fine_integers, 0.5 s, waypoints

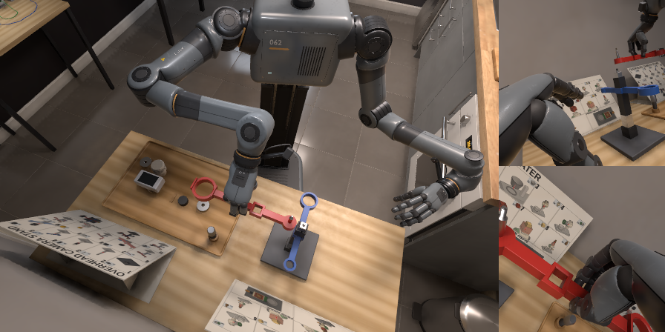R 574 -123 316, -1 0 -100, 95 -30 0, 12, tips 17 31 123, 25 60 124, 6 60 124, -13 42 56. L 495 353 208, 15 -73 -67, -68 41 -60, 96, tips 17 13 122, 29 -106 123, 6 -107 125, -18 -107 121. Base. Camera 842 -93 976, -51 -3 -86, -8 100 1
57388,-12316,31608,-25348,-18554,109,1201,1659,3133,12334,2466,5982,12446,560,5985,12443,-1349,4209,5625,49463,35314,20822,10899,-24939,11891,9600,1687,1268,12195,2906,-10601,12348,560,-10693,12458,-1799,-10700,12100,0,0,0

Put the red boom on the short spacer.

58991,51,32305,-25438,-18439,48,44,1971,5929,11247,2362,4541,11861,560,4749,11839,-1337,4214,5617,49436,35346,20852,10892,-24929,11902,9600,1684,1266,12195,2906,-10601,12348,560,-10693,12459,-1799,-10701,12100,-15,-5,2
